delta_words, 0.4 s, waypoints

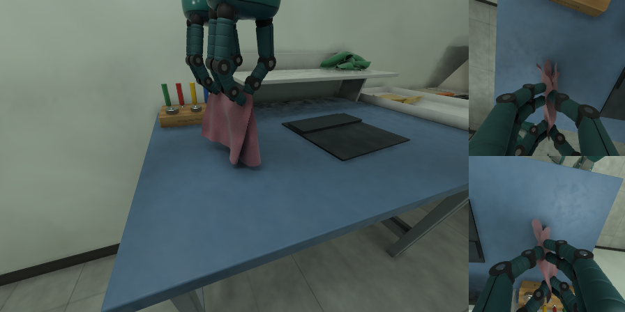R 7 55 252, -5 100 4, -87 -2 -49, 0, tips 0 -13 145, 12 3 145, -12 4 146. L -33 54 320, 1 100 -6, 87 3 49, 0, tips 0 9 145, 12 -9 147, -12 -7 147. Base. Head 0 34. Camera 1051, 0 56 83, 100 0 0

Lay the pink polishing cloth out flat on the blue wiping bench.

R right 7 up 15 away 17 ccw 12t500513494i500491496m500490495 L left 6 up 15 away 5 ccw 12t500485493i500512495m500513494 B500500500 E500499
